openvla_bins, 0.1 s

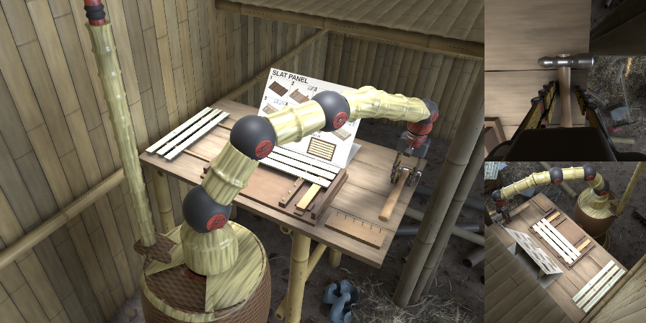R 585 62 1406, 0 80 60, 85 32 -43, 42. Base. Camera 1713, -2 -80 -61

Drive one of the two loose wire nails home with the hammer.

128 128 128 128 128 128 82 128 128 128
